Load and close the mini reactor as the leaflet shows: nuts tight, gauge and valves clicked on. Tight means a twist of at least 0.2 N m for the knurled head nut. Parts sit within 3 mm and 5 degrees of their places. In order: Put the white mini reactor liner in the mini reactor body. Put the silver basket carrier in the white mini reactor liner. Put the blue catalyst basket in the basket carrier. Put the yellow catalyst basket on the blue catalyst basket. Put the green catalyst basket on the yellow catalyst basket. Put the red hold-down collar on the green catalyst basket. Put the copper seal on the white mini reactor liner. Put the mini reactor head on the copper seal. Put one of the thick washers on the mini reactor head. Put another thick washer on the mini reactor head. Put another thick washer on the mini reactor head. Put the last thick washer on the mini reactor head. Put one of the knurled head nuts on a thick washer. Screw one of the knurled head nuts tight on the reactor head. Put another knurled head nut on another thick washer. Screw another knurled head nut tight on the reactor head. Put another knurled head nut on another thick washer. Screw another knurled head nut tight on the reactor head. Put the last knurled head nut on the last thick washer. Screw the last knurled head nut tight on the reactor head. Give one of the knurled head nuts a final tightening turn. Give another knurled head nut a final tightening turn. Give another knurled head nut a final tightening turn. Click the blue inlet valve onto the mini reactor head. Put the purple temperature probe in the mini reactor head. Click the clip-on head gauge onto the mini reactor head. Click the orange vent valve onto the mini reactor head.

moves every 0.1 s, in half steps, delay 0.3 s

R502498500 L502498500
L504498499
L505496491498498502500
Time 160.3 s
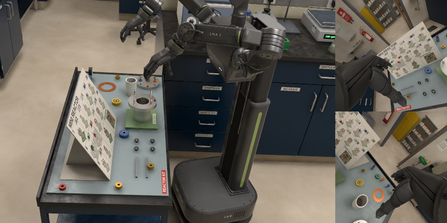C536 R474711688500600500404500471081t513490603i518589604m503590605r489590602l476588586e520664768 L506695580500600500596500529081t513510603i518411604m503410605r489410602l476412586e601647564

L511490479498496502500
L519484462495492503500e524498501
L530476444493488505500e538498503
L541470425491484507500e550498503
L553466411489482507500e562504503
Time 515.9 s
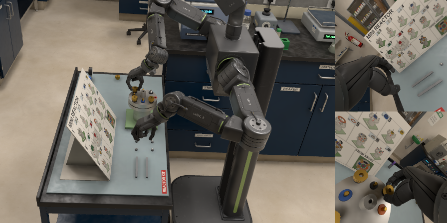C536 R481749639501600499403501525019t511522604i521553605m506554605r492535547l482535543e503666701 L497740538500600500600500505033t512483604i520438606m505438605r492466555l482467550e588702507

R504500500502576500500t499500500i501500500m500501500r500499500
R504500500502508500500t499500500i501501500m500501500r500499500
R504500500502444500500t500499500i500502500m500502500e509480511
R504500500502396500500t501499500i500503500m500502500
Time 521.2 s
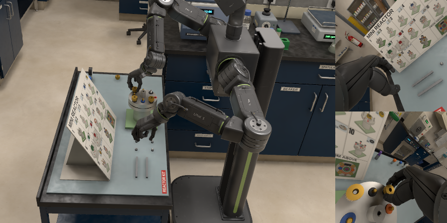C536 R481750639501600500424501565018t513523604i520553605m505555605r492536547l482535543e505659683 L497740538500600500600500505033t512483604i520438606m505438605r492466555l482467550e588702507

R504498502500400500500t500499500i499502500m500502500
R504498500502368500500t500498500i500503500m500503500e504480576
R506498499502356498500t500496500i500504500m500504500e489514622
R504498500500352500500t500497499e486538650
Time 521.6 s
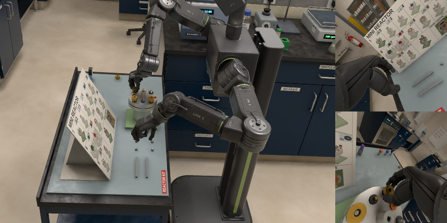C536 R481750639499600500444500583022t512521604i520555605m505557606r492536547l482535543e507658677 L497740538500600500600500505033t512483604i520438606m505438605r492466555l482467550e588702507

R504498502498352500500t500499500i500503500r500500501l500500502e494552664
R504498502498352502500r500498505l500499503e506562664
R504498502498354502500r500499504l500499505e516566651
R504498502500354502500e522564630
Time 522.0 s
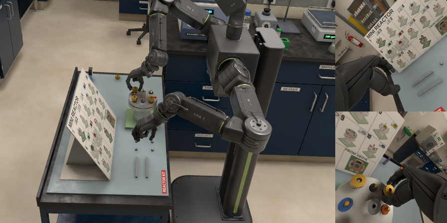C536 R481750639501600501403501523029t513518604i520559605m505560606r492536547l482535543e506657692 L497740538500600500600500505033t512483604i520438606m505438605r492466555l482467550e588702507

R502498504498362502500r500500502e522546594
R500498504496378500500l500500501e517512546
R498494502494396503500r500500502l500500501e509508523
R496494498494406503500e499548528
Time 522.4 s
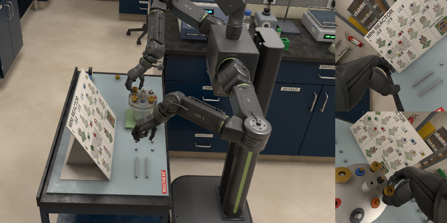C536 R482750639501600502416502446030t513518604i520561605m505561606r492535551l482534547e508667716 L497740538500600500600500505033t512483604i520438606m505438605r492466555l482467550e588702507

R496494498496400502500r500500502e490612539
R498498502498386500500r500499502l501499501
R501498506498370498500
R503496506496360498500t500501500i500499500m500498500
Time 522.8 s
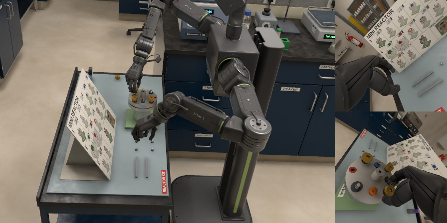C536 R482750639500600502464502407031t513518604i520561605m505561606r492535554l482534549e510670723 L497740538500600500600500505033t512483604i520438606m505438605r492466555l482467550e588702507

R506496501496352496500t500505500i500495500m500494500e460564424
R508498499498352496500e457522398
R506498499498382498500t500505500i500495500m500494500e463490403
R504498500500428498500t500499500i500495500m500500499
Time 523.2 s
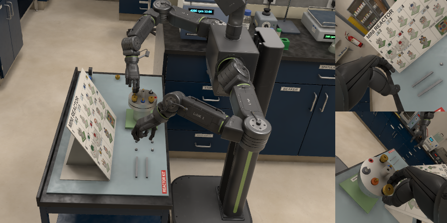C536 R481750639499600502528502404030t513518604i520560605m505560605r492534555l482533550e506689724 L497740538500600500600500505033t512483604i520438606m505438605r492466555l482467550e588702507

R502498500500466500500t499500500i500495500
R502498502i500494500
Rt499507498i499498499m500496499
Rt500515496i499496498m500493498r500500498l500501498
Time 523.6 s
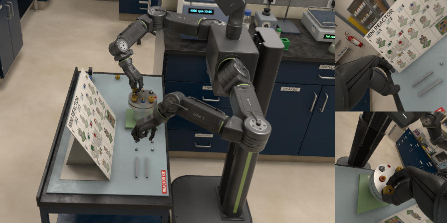C536 R481749639500600500582500443022t514520605i520554605m505555606r492534555l482533550e501691711 L497740538500600500600500505033t512483604i520438606m505438605r492466555l482467550e588702507

Rt501521494i498493497m500491497l500500498
Ri499491497r500500497l501500498
R502498500500514502500t500519495l501500498
R502498500500550502500t499517495r500500498
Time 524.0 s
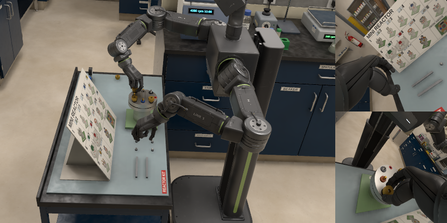C536 R481749639500600500585500447020t514520604i520553605m505554604r492534555l482533549e500690709 L497740538500600500600500505033t512483604i520438606m505438605r492466555l482467550e588703507

R502500500500588502500i498492497r500500498l500500498e523488564
R502500500498616500500r500500498l500500498
R500498500498628500500t500513496i498494498m499495498r500500498e539456578
R500498500496634500500t501515496m499494498r500500498l500500498
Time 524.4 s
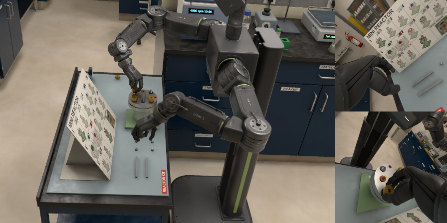C536 R481749639499600501581501441019t514522605i521552605m506553604r492534552l483533547e501690711 L497740538500600500600500505033t512483604i520438606m505438605r492466555l482467550e588703507

R500498498496628500500t502517495i499492498m499493498r499501498e533404529
R502498498496606500500t502518494m500492497l500501499
R502498498496582500500i498491497e518386466
R500498498496566500500i498492497r500501499
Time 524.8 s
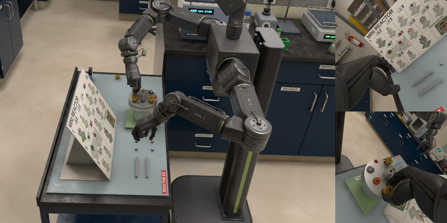C536 R481750639499600502527502404019t513522604i520553605m505554604r492533550l482533545e506684723 L497740538500600500600500505033t512483604i520438606m505438605r492466555l482467550e588702507

R502498502498560498500t502519495l500501499e516390426
R506500501500568498500
R504500502500592498500e491548527
R500498502498616502500t503516496i499493498r500501499
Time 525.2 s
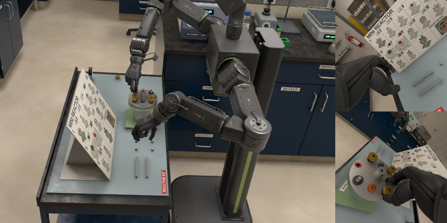C536 R481750639499600501475501403018t513521604i520551605m505553604r491535548l482534544e510667720 L497740538500600500600500505033t512483604i520438606m505438605r492466555l482467550e588702507

R494496505494632505500t505516495m499490497
R494496505495638507500m499488496e463550460
R496496502496638504500t503515495i498492497e463514418
R498498502498636504500t500515495i498491497m500489496e472466376
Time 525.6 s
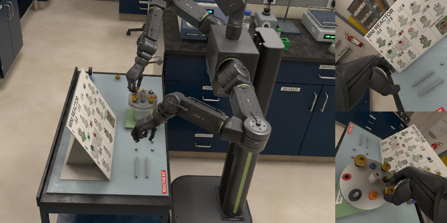C536 R482750639502600503436503423017t512524604i520551605m505556605r492535547l482535543e509666719 L497740538500600500600500505033t512483604i520438606m505438605r492466555l482467550e588702507

R500498504500636502500e486440351
R502498504502636502500e504426335
R505498506502638502500e520426331
R505498506502616502500t500508498i499496499m500495498e523448365
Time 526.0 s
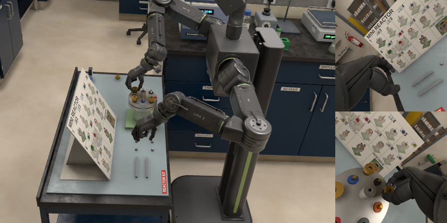C536 R481750639501600500401501487017t515523604i520552605m505554605r492536547l482535543e504670710 L497740538500600500600500505033t512483604i520438606m505438605r492466555l482467550e588702507

R505496506502576502500t501500500i499500500m500499500
Rt501499500i500501500m499500500
Rt501499500i500502500m500501500
Rt501498500i500502500
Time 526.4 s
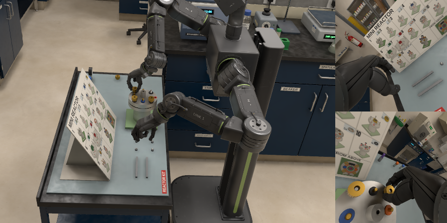C536 R480750639500600499417500556018t514523604i520552605m505555605r492536547l482535543e506659685 L497740538500600500600500505033t512483604i520438606m505438605r492466555l482467550e588702507

Rt500498500i500502500m500502500
Rt499495500i500507500m500505500r500500502l500500502
Rt499497500i500508500r500499503l500499503
R502500502t499498500i500505500r500498506l500498505
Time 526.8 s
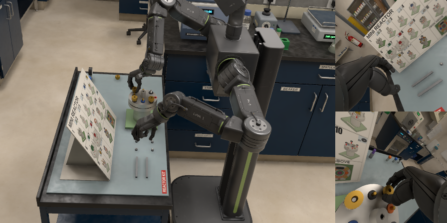C536 R481750639499600500427499569023t515520605i520555605m505557605r492536547l482535543e507657680 L497740538500600500600500505033t512483604i520438606m505438605r492466555l482467550e588702507

Rt499500500l500499502
Rr500500503l500500501
Rr500500502l500500501
Rr500500502
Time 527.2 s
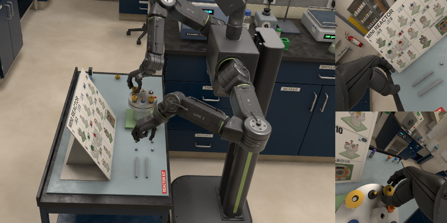C536 R481750639500600500427499569032t514517604i520562605m505561605r492535550l482534546e507657680 L497740538500600500600500505033t512483604i520438606m505438605r492466555l482467550e588702507

hold
Rr500500501l501500501
Rl501500502
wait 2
R502476504e514476496
R501456506500498500500e526454499
R496444521500490500500e532446519
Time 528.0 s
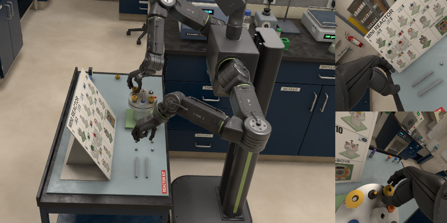C536 R481750639500600500427499569032t513517605i520562605m505561605r492534555l482533549e507658680 L497740538500600500600500505033t512483604i520438606m505438605r492466555l482467550e588702507

R490446539500482500500t499499500i500501500m500502500e529452545
R481464566500472500500
R472482590500466500500e510490612
R466504610500460500500t500499500e505514636
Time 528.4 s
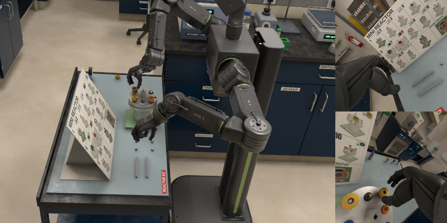C536 R480744640500600500426499567033t513517605i520562605m505562605r492534555l482533550e510652680 L497740538500600500600500505033t512483604i520438606m505438605r492466555l482467550e588702507

R463520621500458500500e505538656
R462534627500454500500e509566674
R462542627500454500500e520594683
R462548627500454500500e538610683
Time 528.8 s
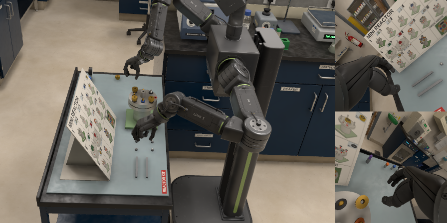C536 R475741654500600500414500552035t512516605i520563606m505563605r492534555l482533550e512649696 L497740538500600500600500505033t512483604i520438606m505438605r492466555l482467550e588702507

R462552629500454502500e557620669
R462554629500454502500e573622651
R462556627500454502500e583618630
R462558627500454502500e584608604
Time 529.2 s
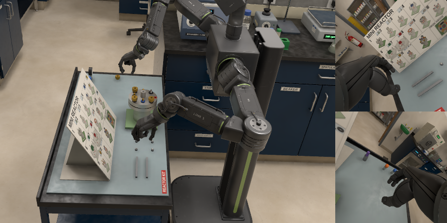C536 R469747674501600500404501528035t512516605i520563606m505563605r492534555l482533550e515661725 L497740538500600500600500505033t512483604i520438606m505438605r492466555l482467550e588702507

R462560627500454502500e579596580
R461564625500454502500e571582561
R461566623500454502500e553570541
R462568617500454502500e533552523
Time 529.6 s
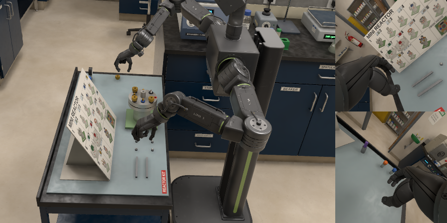C536 R462757694501600500400501502035t512516605i520563606m505563605r492534555l482533550e527680747 L497740538500600500600500505033t512483604i520438606m505438605r492466555l482467550e588702507

R466568610500456502500
R470560590500462504500
R477550567500472504500e493530495
R486530540502482504500
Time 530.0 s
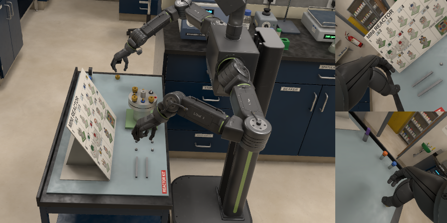C536 R456768713502600500403502476035t512516605i520563606m505563605r492534555l482533550e536692755 L497740538500600500600500505033t512483604i520438606m505438605r492466555l482467550e588702507

R494516521
hold
hold
hold
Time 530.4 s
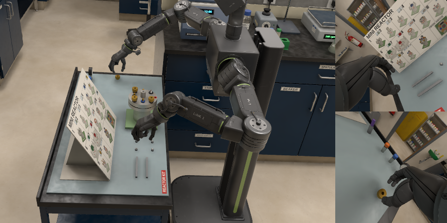C536 R452776723500600500407500462035t512516605i520563606m505563605r492534555l482533550e536696755 L497740538500600500600500505033t512483604i520438606m505438605r492466555l482467550e588702507

hold
R502510496
R501520494
R501532494
R502538496
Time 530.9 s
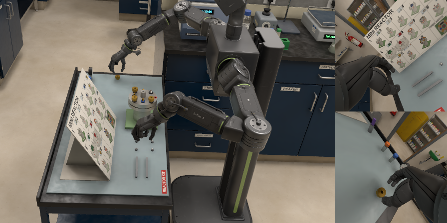C536 R452776724500600500408500461035t512516605i520563606m505563605r492534555l482533550e536697754 L497740538500600500600500505033t512483604i520438606m505438605r492466555l482467550e588702507

R502536498
R502530500
hold
R502510500
